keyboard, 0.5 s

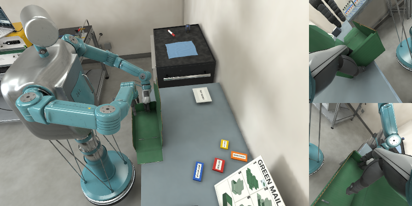R -191 835 812, 8 98 -18, -3 18 98, 96, tips 15 -12 123, 21 100 126, 5 111 124. L -143 971 932, -1 100 -1, -8 1 100, 5, tips 16 -44 123, 21 -64 124, 4 -64 124. Base. Camera 988, -7 70 71, 100 9 0

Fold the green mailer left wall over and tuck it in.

R> d18 r14 s123 i9 e9 j3 x1 middle 0 -1 0 L> d5 r2 s1 e3 x5 thumb -1 -1 0
